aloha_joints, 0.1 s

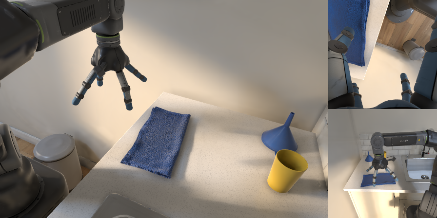R joints -59 -38 -58 111 148 -91 121, 313 -155 1070, 0 0 -100, 42 91 0, 150, tips 0 -83 147, 114 0 129, 0 85 146, -114 0 129. Camera -148 -508 1414, 76 31 -57, 41 -91 5
[-1.022, -0.669, -1.010, 1.941, 2.584, -1.595, 2.112, 1.00, 0.000, -0.083, 0.147, 0.114, 0.000, 0.129, 0.000, 0.085, 0.146, -0.114, 0.000, 0.129]

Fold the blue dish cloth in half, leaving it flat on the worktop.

[-1.075, -0.579, -1.022, 1.897, 2.652, -1.574, 2.256, 1.00, 0.000, -0.086, 0.146, 0.114, 0.000, 0.130, 0.000, 0.086, 0.146, -0.115, 0.000, 0.129]
